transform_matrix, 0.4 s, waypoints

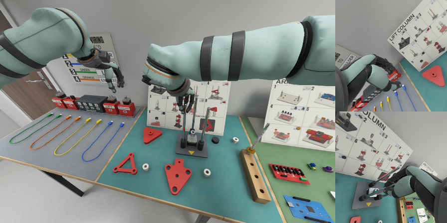R 517 45 225, 0 0 -100, 84 -54 0, 2, tips 13 31 104, 20 44 105, 5 47 106. L 532 304 291, 0 0 -100, -100 -7 0, 33, tips 13 -17 105, 20 -62 106, 5 -62 106. Base. Camera 191 23 464, 77 20 -60, 22 -97 -4
right matrix: 0.543 0.840 0.000 0.517 0.840 -0.543 0.000 0.045 0.000 0.000 -1.000 0.225; gripper: 0.002; thumb: 0.013 0.031 0.104; index: 0.020 0.044 0.105; middle: 0.005 0.047 0.106
left matrix: 0.069 -0.998 -0.002 0.532 -0.998 -0.069 0.002 0.304 -0.002 0.002 -1.000 0.291; gripper: 0.033; thumb: 0.013 -0.017 0.105; index: 0.020 -0.062 0.106; middle: 0.005 -0.062 0.106
base: 0.000 0.000 0.000

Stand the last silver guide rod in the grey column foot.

right matrix: 0.543 0.840 0.000 0.516 0.840 -0.543 0.002 0.044 0.001 -0.001 -1.000 0.216; gripper: 0.000; thumb: 0.013 0.040 0.101; index: 0.019 0.040 0.103; middle: 0.005 0.042 0.103
left matrix: 0.069 -0.998 -0.002 0.532 -0.998 -0.069 0.003 0.305 -0.003 0.002 -1.000 0.291
